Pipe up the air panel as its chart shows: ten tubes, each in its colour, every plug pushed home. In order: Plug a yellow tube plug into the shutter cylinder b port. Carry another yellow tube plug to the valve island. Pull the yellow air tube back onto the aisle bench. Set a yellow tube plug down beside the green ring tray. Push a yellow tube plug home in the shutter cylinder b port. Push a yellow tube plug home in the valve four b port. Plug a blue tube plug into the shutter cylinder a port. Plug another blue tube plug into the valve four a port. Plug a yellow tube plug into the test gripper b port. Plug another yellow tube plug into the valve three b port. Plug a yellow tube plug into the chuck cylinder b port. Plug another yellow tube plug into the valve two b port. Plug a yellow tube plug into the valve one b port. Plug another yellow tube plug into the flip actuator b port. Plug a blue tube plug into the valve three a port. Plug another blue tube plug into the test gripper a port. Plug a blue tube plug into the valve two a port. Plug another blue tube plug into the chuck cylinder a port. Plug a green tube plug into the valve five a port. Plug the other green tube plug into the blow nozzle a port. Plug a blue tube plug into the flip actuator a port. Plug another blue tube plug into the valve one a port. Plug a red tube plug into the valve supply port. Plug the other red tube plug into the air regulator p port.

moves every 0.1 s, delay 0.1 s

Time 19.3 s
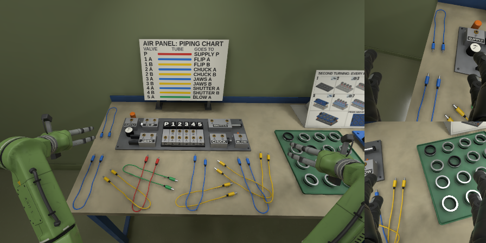C546 R617634339516562576597502477126t518426647i518574647m482574647r482426647e558637249 L399631360487563576598498519126t518574647i518426647m482426647r482574647e444631255 E500546

R483504501499499500500t500505502i500492503m500492503r500508503
R475506502t500502500i500498500m500498500r500502500
R471507502499498501500t500504499i500497499m500497499r500503499
R467510503498498501500t500502499
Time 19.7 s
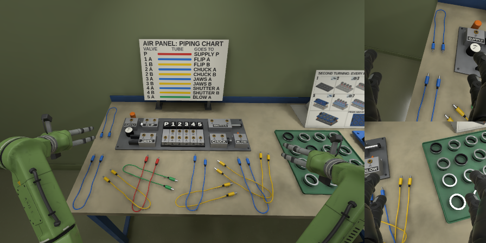C546 R610636340516563576598502478124t518430647i518569648m482569648r482431648e554637246 L399631360486563576598498519126t518574647i518426647m482426647r482574647e444631255 E500546

R465510504498498501500t500505499i500496499m500496499r500504499
R464510504498498501500i500496500m500496500r500504500
R465511504498498501500t500506500i500493500m500493500r500507500
R464511504498498500500t500509500i500495500m500495500r500505500
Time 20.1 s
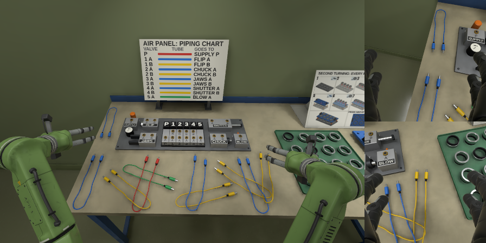C546 R595640342513566574598502480114t518435646i518565647m482565647r482435647e550638241 L399631360487563576598498519126t518574647i518426647m482426647r482574647e444631255 E500546

R464510504499498500500t500510500i500494500m500494500r500506500
R464510504499498501500t500508500i500495500m500495500r500505500
R465510504498498501500t500506500i500493500m500493500r500507500e502506494 Le500499500
R500499499500500500500t500505500i500489500m500489500r500511500e500500500
